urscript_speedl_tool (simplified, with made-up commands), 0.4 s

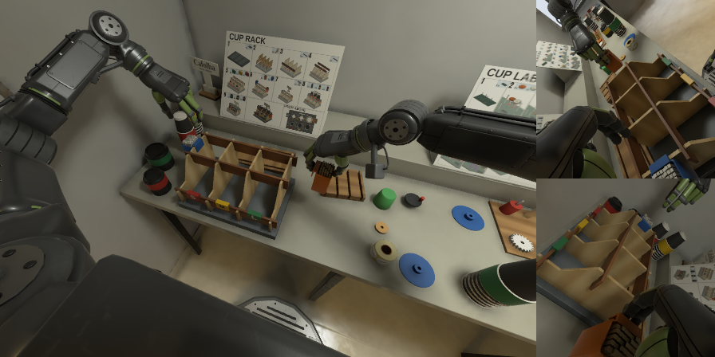R 149 420 359, 6 99 14, -91 -1 42, 46, tips 15 15 124, 24 76 125, 6 77 125, -10 43 55, -22 42 51. L -242 354 494, 5 99 14, -94 0 33, 71, tips 15 -3 125, 24 -90 125, 6 -90 125, -10 -40 66, -21 -39 59. Base. Head 20 52. Camera 601, 0 79 61, 100 0 0

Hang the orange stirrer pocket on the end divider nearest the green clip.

right: speedl(in_tool([0.002, 0.098, 0.007, -0.02, -0.01, -0.10]), a=5)
right: rq_move(171)
right: set_thumb([0.000, 0.000, 0.000])
right: set_index([0.000, 0.000, 0.000])
right: set_middle([0.000, 0.000, 0.000])
right: set_ring([0.000, 0.000, 0.000])
right: set_little([0.000, 0.000, 0.000])
left: speedl(in_tool([0.000, 0.000, 0.000, 0.00, 0.00, 0.00]), a=5)
left: rq_move(65)
left: set_thumb([0.000, 0.000, 0.000])
left: set_index([0.000, 0.000, 0.000])
left: set_middle([0.000, 0.000, 0.000])
left: set_ring([0.000, 0.000, 0.000])
left: set_little([0.000, 0.000, 0.000])
set_base([0.000, 0.000, 0.000])
set_head([0.00, 0.00])
